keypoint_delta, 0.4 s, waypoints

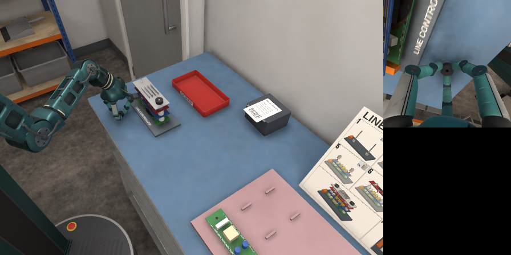R -287 775 782, 0 100 0, -83 0 -55, 22, tips 0 -19 151, 17 10 152, -16 9 152. Base. Camera 790, -1 74 67, 100 1 0

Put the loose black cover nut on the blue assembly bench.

R500500500496500498504500503t500499500i501500500m499500500 B500500500
